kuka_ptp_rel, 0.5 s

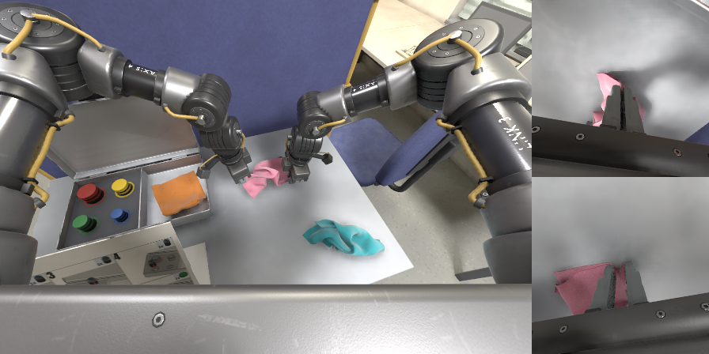R joints 97 10 -125 99 -52 -3 78, 508 -90 14, 8 7 -99, -98 -17 -9, 15. L joints 99 14 -113 112 -61 -4 123, 465 74 76, 7 -12 -99, 89 45 0, 3. Torso joints 715. Base. Head 0 56. Camera 120 0 598, 56 0 -83, 0 -100 0

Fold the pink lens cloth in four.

R: PTP_REL {A1 0.14, A2 -0.30, A3 0.13, A4 -1.35, A5 -0.17, A6 0.71, A7 -0.69}
R: GRIP(6.4)
L: GRIP(0.8)
